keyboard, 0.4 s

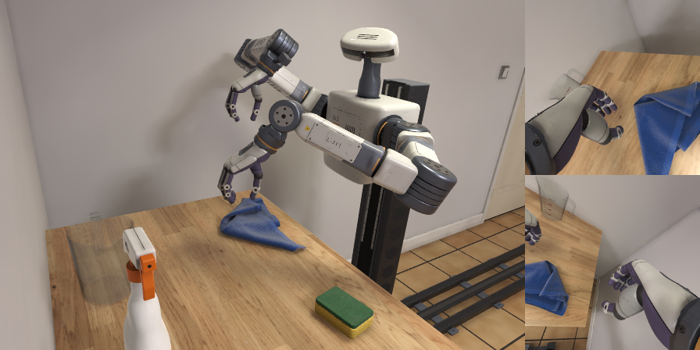R -41 255 1075, 0 100 0, -98 0 -21, 32, tips 15 23 125, 21 70 125, 4 70 125, -13 71 122, -28 73 109. L -32 385 822, 6 100 1, 100 -6 -1, 33, tips 15 -23 125, 21 -71 125, 4 -71 125, -13 -71 122, -27 -72 109. Camera 521, 2 38 93, 100 -4 0

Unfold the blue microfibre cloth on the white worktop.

R> d5 f10 s3 L> d12 s1 q4 j1
